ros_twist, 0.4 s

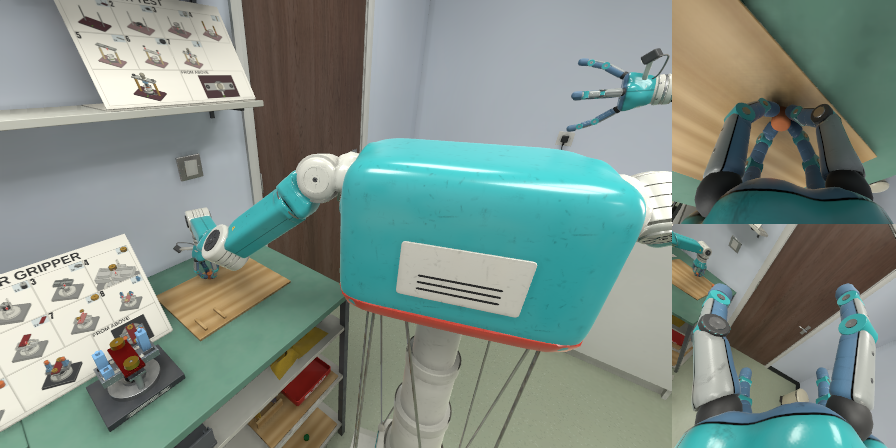R 364 -235 620, 31 94 -14, 94 -33 -8, 126, tips 0 -73 123, 72 0 123, 0 72 123, -72 0 123. L 141 760 25, 0 1 -100, 35 94 0, 15, tips 0 11 122, 16 0 122, 0 -17 122, -12 0 123. Base. Camera -559 65 668, 85 28 -45, 31 -95 1

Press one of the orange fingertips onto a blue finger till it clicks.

right_twist: {linear: {x: 0.000, y: 0.000, z: 0.000}, angular: {x: 0.00, y: 0.00, z: 0.00}}
right_gripper: {position: 0.126}
right_thumb: {thumb_x: 0.000, thumb_y: 0.000, thumb_z: 0.000}
right_index: {index_x: 0.000, index_y: 0.000, index_z: 0.000}
right_middle: {middle_x: 0.000, middle_y: 0.000, middle_z: 0.000}
right_ring: {ring_x: 0.000, ring_y: 0.000, ring_z: 0.000}
left_twist: {linear: {x: -0.031, y: -0.010, z: 0.167}, angular: {x: 0.35, y: -0.08, z: 0.00}}
left_gripper: {position: 0.000}
left_thumb: {thumb_x: 0.000, thumb_y: 0.000, thumb_z: 0.000}
left_index: {index_x: 0.000, index_y: 0.000, index_z: 0.000}
left_middle: {middle_x: 0.000, middle_y: 0.000, middle_z: 0.000}
left_ring: {ring_x: 0.000, ring_y: 0.000, ring_z: 0.000}
cmd_vel: {linear: {x: 0.000, y: 0.000}, angular: {z: 0.000}}
